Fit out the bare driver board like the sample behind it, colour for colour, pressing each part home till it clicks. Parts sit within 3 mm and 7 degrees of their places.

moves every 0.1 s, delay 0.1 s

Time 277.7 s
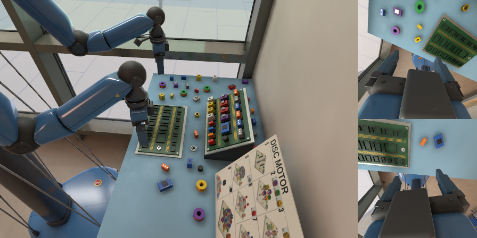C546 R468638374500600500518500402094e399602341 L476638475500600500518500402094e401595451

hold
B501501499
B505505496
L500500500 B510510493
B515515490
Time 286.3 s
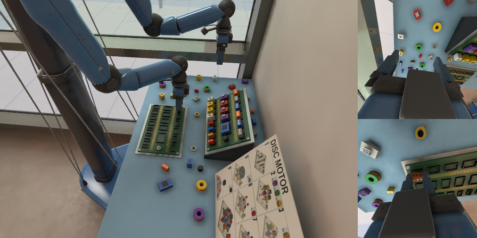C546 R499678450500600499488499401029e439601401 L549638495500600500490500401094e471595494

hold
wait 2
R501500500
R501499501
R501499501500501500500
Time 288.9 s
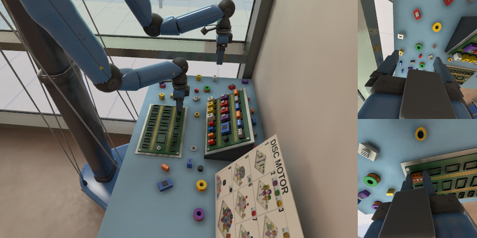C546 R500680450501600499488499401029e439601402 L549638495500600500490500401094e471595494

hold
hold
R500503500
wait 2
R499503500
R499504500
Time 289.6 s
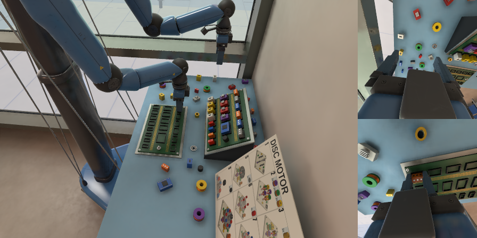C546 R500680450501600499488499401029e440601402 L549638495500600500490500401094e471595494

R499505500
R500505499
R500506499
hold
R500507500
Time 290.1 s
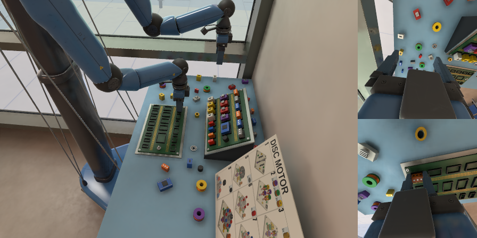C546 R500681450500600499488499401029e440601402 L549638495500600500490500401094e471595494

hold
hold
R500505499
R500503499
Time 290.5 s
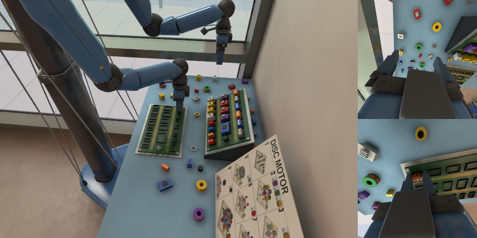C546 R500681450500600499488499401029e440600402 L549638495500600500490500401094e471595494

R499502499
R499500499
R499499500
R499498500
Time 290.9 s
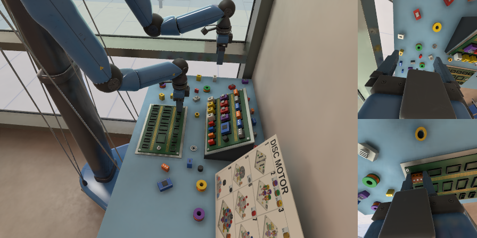C546 R500681450500600499488500401029e439601401 L549638495500600500490500401094e471595494

R500497500
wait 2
R500498500500500500514
R499498500500500500507
hold
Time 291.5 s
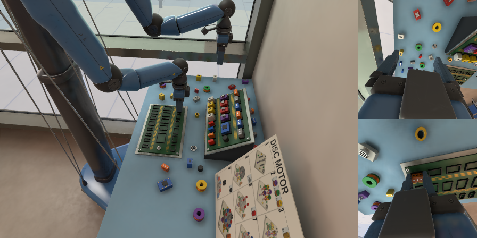C546 R500681450500600499488499401029e439601401 L549638495500600500490500401094e471595494

hold
hold
R500500500
hold
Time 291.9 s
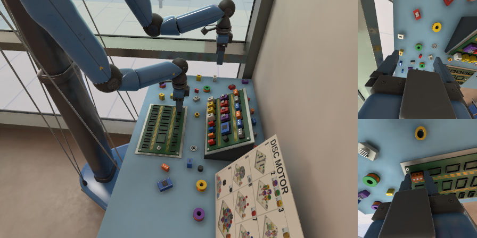C546 R500680450500600499488499401036e439601401 L549638495500600500490500401094e471595494

hold
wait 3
R500495500
R499490500
R499486499
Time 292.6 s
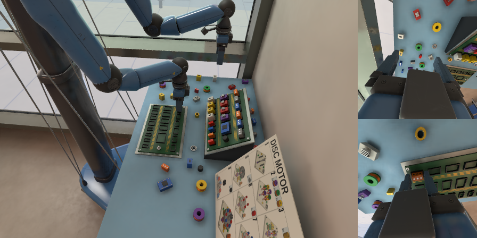C546 R500679450500600499488499401036e439601401 L549638495500600500490500401094e471595494

R499483497
R498485488500501500500
R496489478500503500500
R495492470500504500500
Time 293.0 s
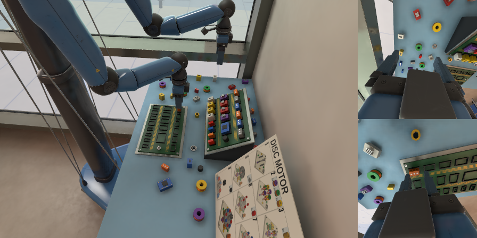C546 R499672446500600499486500401036e437602399 L549638495500600500490500401094e471595494

R495495464500505500500
R494498461500506500500
R493500461500506500500
R493500461499506500500
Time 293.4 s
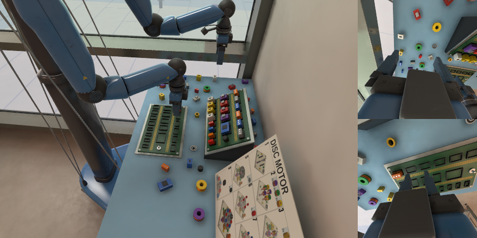C546 R497670430500600500478500402036e429604391 L549638495500600500490500401094e471595494

R493500462499506500500
R493501462500507500500
R493501462500507500500
R493500462499507500500
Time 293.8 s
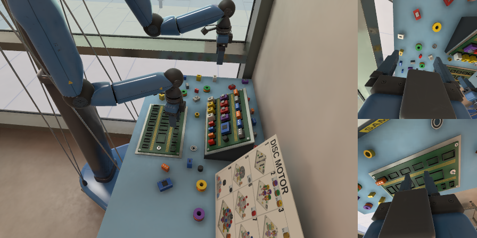C546 R494670413500600500469500405036e420604386 L549638495500600500490500401094e471595494

R494500463499507500500
R493500463499507500500
R492500463500507500500
R492501463500507500500
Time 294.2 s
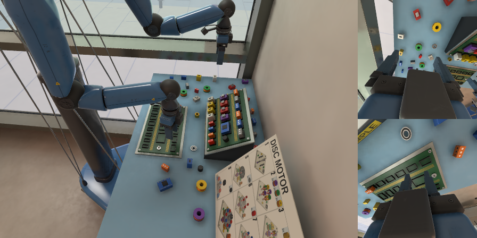C546 R491670397500600500459500409036e413604384 L549638495500600500490500401094e471595494

R493502463499506500500
R495501464499506500500
R496502466499506500500
R495504470499505500500
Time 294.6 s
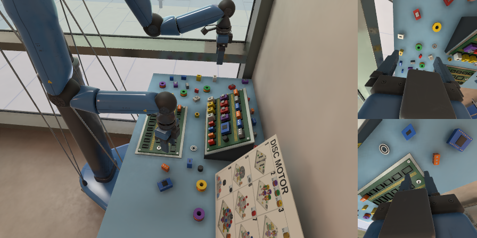C546 R488671381500600501450501413036e409604386 L549638495500600500490500401094e471595494

R495507473499504500500
R496510477500503500500
R497512481500502500500
R498514487499502500500
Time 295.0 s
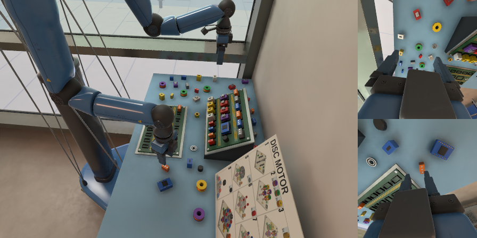C546 R486675369500600501445501416036e409604388 L549638495500600500490500401094e471595494

R499515493499502500500
R499514498
R499512500
R500509500
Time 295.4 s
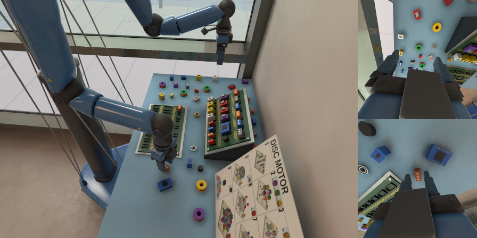C546 R485681367500600500443500418036e410604388 L549638495500600500490500401094e471595494

R501506500
R500503500
hold
hold
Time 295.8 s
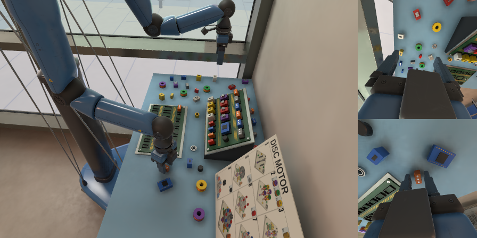C546 R485683367500600500443500417036e411604388 L549638495500600500490500401094e471595494

hold
R500500500500500500464
hold
hold
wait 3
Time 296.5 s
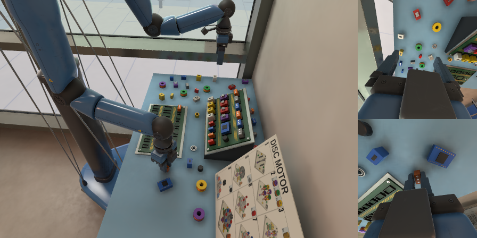C546 R485684367500600500443500417016e411604388 L549638495500600500490500401094e471595494

hold
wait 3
R500495500
R500490501
R499485502500503500500
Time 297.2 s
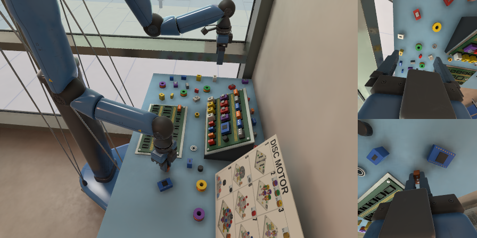C546 R486683367500600500443500417015e411604388 L549638495500600500490500401094e471595494

R500482505500506500500
R502484513500509501500
R504488520500512501500
R506491524500514500500
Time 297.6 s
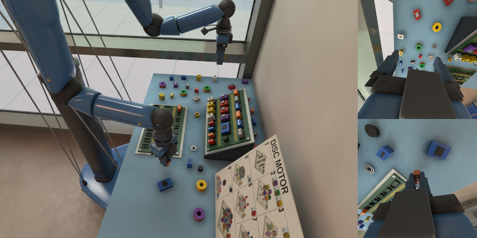C546 R486676370500600500437500423015e409604388 L549638495500600500490500401094e471595494

R505495526501516500500
R505497526501517500500
R505497525500517500500
R505498524500517500500
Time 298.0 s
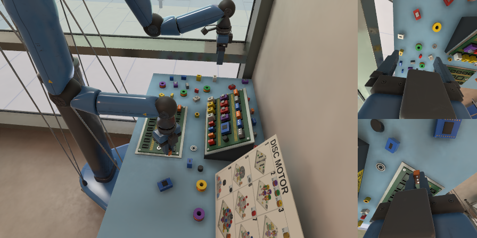C546 R488673381500600500420499440015e409604386 L549638495500600500490500401094e471595494

R505499524501518500500
R505500524501518500500
R505500523500517500500
R505500523500516500500
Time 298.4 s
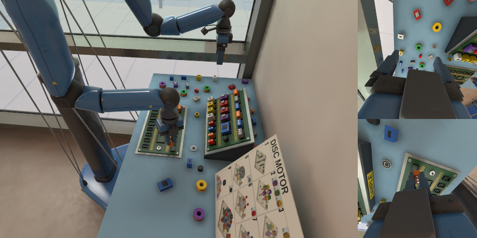C546 R490673391499600500407499463015e412604385 L549638495500600500490500401094e471595494

R505500523501516500500
R505500523501515499500
R504501522500514500500
R503501520500512500500
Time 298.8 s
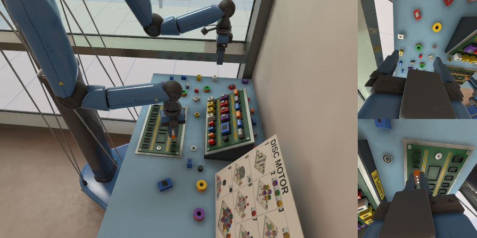C546 R493673402500600500401500487015e415604385 L549638495500600500490500401094e471595494

R504501518501511500500
R503502517501510500500
R503503516500508500500
R503505513500506500500
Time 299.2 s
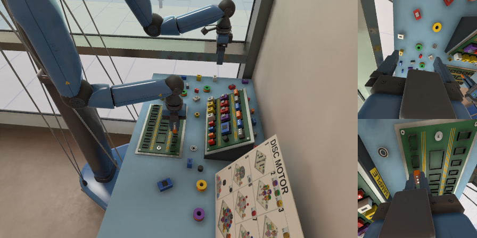C546 R494674410499600500400499504015e419604385 L549638495500600500490500401094e471595494

R503508508500504500500
R502508503
R501506501
R500503500
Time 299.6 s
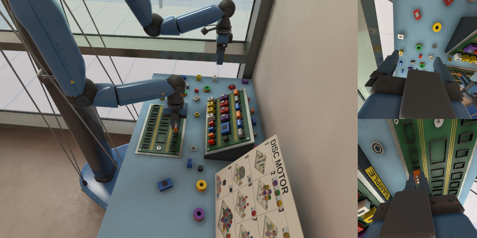C546 R495677414499600500401499511015e422604386 L549638495500600500490500401094e471595494

hold
hold
hold
R499501500
R499502500
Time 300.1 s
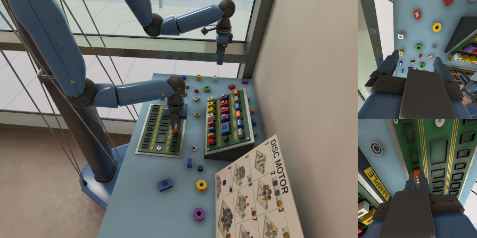C546 R495678414499600500401499510015e422604386 L549638495500600500490500401094e471595494

R499503500
hold
R499502500
R499502500
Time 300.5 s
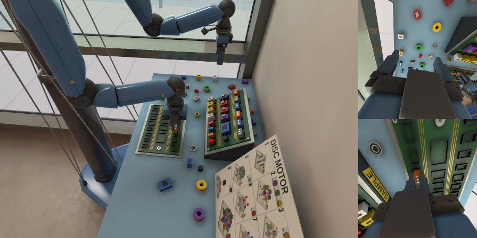C546 R495679414500600500401500510015e422604386 L549638495500600500490500401094e471595494

R499502500
R499503500
hold
hold
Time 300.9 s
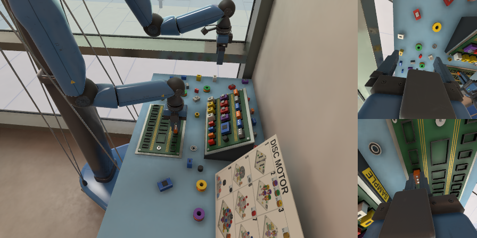C546 R495679414500600500401500510015e422604386 L549638495500600500490500401094e471595494

hold
R499503500
R499505500
R499505500
R499505500
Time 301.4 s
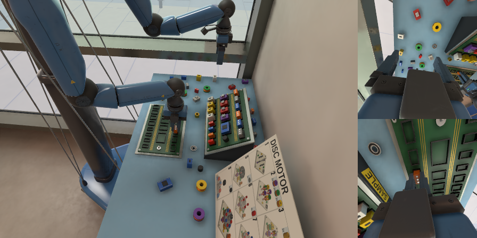C546 R495680414500600500401500510015e422604387 L549638495500600500490500401094e471595494

R499505500
R499506500
R499506500
R499507500
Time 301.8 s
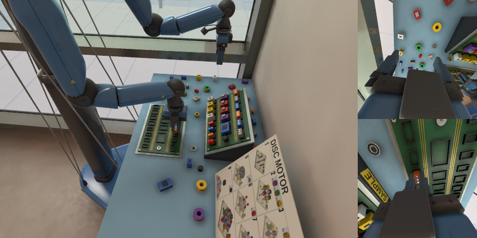C546 R495681414500600500401500510015e422604387 L549638495500600500490500401094e471595494

hold
R499508500
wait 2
R499507500
R499506500
R499504500
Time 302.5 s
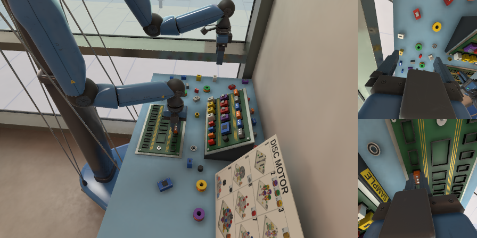C546 R495681414500600500401500511015e423604387 L549638495500600500490500401094e471595494

R499502500
R499501500
R499499501
R499497501
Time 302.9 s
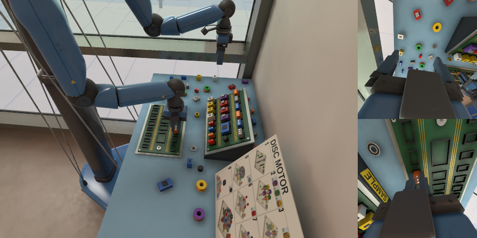C546 R495681414500600500401500510015e422604387 L549638495500600500490500401094e471595494

R499497501501500500500
hold
hold
R499498501500500500531
hold
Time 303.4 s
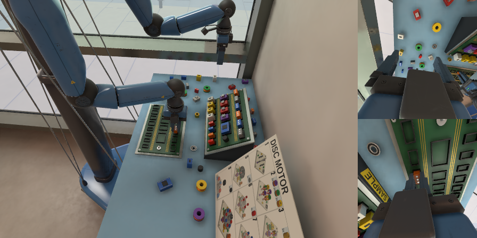C546 R495680414500600500401500511015e422604386 L550638495500600500490500401094e471595494

hold
hold
hold
hold
hold
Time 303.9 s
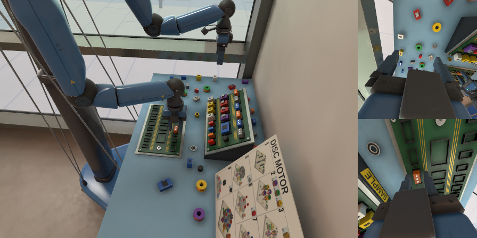C546 R495680414500600500401500511042e422604386 L549638495500600500490500401094e471595494

hold
hold
hold
hold
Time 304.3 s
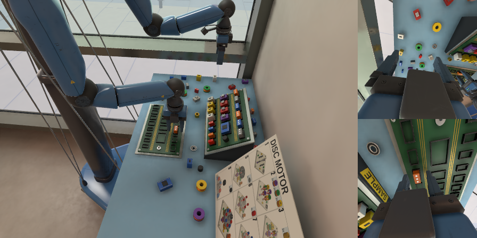C546 R495680414500600500401500511046e422604386 L549638495500600500490500401094e471595494

R499495499
R499489499
R499485499500501500500
R499483497500502500500
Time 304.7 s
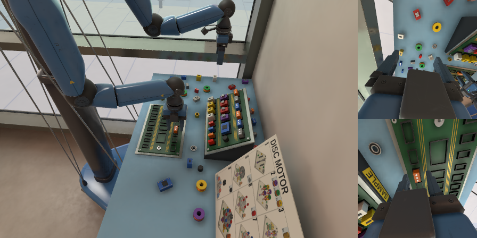C546 R495678414500600500401500511046e421604386 L549638495500600500490500401094e471595494

R499486488500504500500
R498490477500508500500
R497493469500511501500
R496495465500514500500
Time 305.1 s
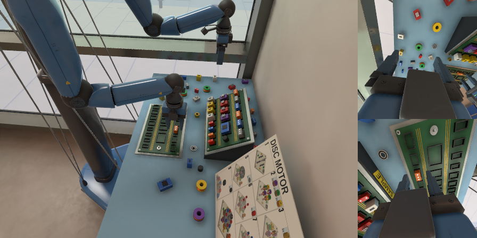C546 R494672408500600500402500518046e418604385 L549638495500600500490500401094e471595494

R494498463499515500500
R494499462499516500500
R494499463499517500500
R494499464499517500500
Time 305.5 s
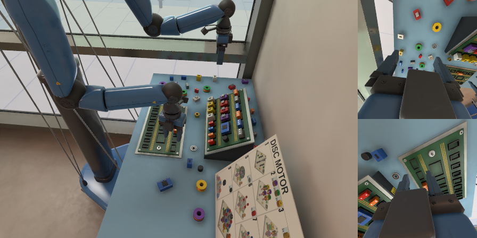C546 R492670392500600501408499539046e413604385 L549638495500600500490500401094e471595494

R494500465499517500500
R495500465500517500500
R495500465500517500500
R495500465499517500500
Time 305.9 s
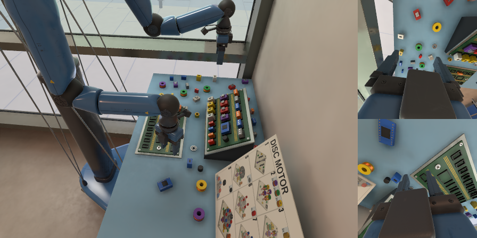C546 R490670377500600501421499562046e411604387 L549638495500600500490500401094e471595494

R495502465499516500500
R495504466499515500500
R495506468499514500500
R495507471499512500500
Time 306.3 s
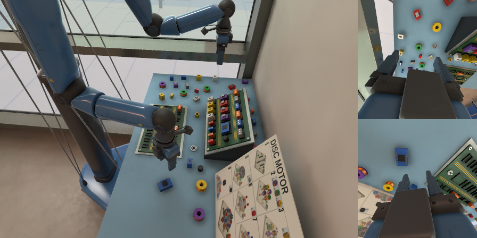C546 R487671361500600501439499579046e413604388 L549638495500600500490500401094e471595494

R496509476499510500500
R497512481499508500500
R498515487499507500500
R499516492499506500500
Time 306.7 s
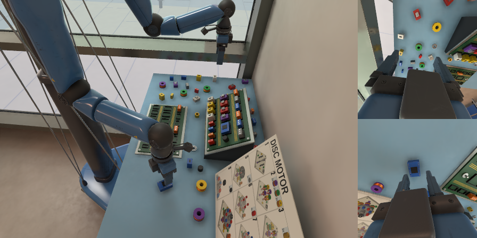C546 R486675351500600500452500588046e416604388 L549638495500600500490500401094e471595494

R499515497
R499513500500501500500
R500510501
R501507501
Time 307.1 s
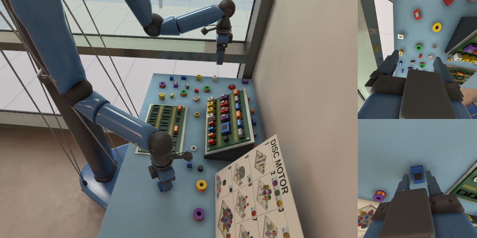C546 R485682349500600500458500591046e418604387 L549638495500600500490500401094e471595494

hold
R500501500
hold
hold
